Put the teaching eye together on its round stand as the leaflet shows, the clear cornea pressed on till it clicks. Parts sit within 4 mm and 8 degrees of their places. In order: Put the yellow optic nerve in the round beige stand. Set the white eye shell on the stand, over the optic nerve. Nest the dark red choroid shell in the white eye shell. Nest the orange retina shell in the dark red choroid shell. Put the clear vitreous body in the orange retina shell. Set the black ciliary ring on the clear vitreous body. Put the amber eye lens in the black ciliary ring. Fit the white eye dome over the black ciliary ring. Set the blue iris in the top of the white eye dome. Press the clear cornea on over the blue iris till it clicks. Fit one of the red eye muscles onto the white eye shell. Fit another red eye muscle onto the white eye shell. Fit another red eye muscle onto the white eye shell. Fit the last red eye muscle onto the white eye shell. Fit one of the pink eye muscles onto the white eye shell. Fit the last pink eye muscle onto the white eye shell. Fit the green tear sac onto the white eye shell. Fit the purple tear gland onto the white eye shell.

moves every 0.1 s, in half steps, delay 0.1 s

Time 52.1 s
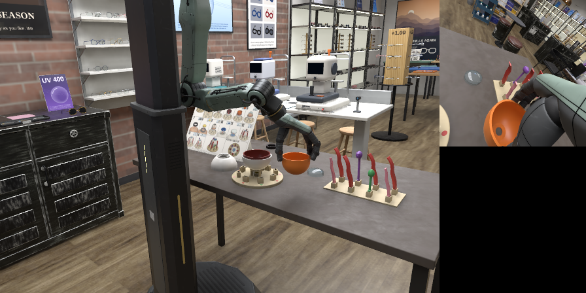C516 R559589523502600500598498519091t520504649i527613650m505614649r483608645e471539575

R450472549500466502500
R451474553500466502500
R451476555502466501500
R452480558502466501500
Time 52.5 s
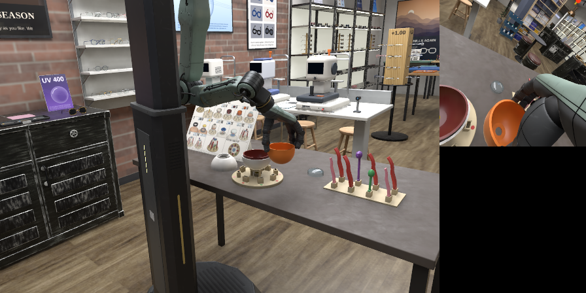C516 R548583534502600500590498543091t520504649i527613650m505614650r483608645e467537581

R453482562502464501500
R454486566502464501500
R457492570502466501500t500517500
R459502569502466500500
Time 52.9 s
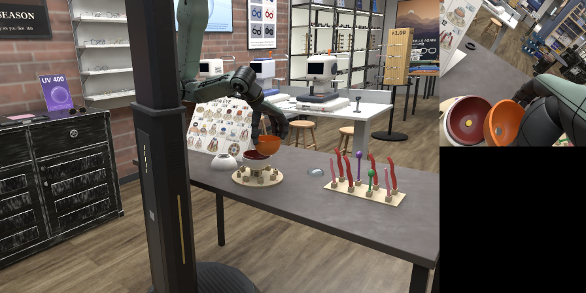C516 R538580549502600501576498566091t520504649i527613650m505614650r483608645e460534587

R463512562502468500500
R479526540500476500500
R492540518500486502500
R497546505502494501500
